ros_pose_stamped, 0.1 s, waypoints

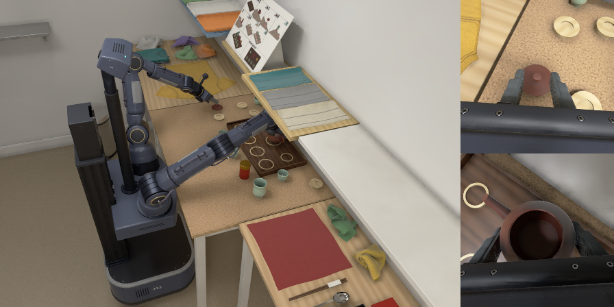R 718 -11 864, 42 40 -82, 68 -73 0, 92. L 512 374 864, 72 19 -67, 26 -97 0, 37. Base. Camera -40 -1308 1993, 28 70 -65, 94 -34 3
right_pose: {position: {x: 0.7176, y: -0.0107, z: 0.8640}, orientation: {x: -0.887, y: -0.350, z: -0.281, w: 0.112}}
right_gripper: {position: 0.0919}
left_pose: {position: {x: 0.5122, y: 0.3735, z: 0.8640}, orientation: {x: -0.905, y: -0.120, z: -0.404, w: 0.052}}
left_gripper: {position: 0.0366}
base: {forward: 0.0000, left: 0.0000, turn_left: 0.000}

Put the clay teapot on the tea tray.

right_pose: {position: {x: 0.7175, y: -0.0053, z: 0.8558}, orientation: {x: -0.886, y: -0.351, z: -0.282, w: 0.113}}
right_gripper: {position: 0.0861}
left_pose: {position: {x: 0.5121, y: 0.3727, z: 0.8643}, orientation: {x: -0.906, y: -0.120, z: -0.402, w: 0.052}}
